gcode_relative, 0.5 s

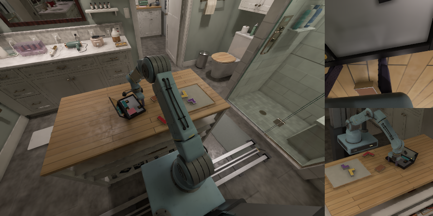R 645 99 21, 0 0 -100, 97 23 0, 72. Camera 11 155 633, 60 -24 -77, -38 -93 0

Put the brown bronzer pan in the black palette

G91 G1 X0.5 Y-54.7 Z31.4 A0.0 B0.0 C0.7 S72.0
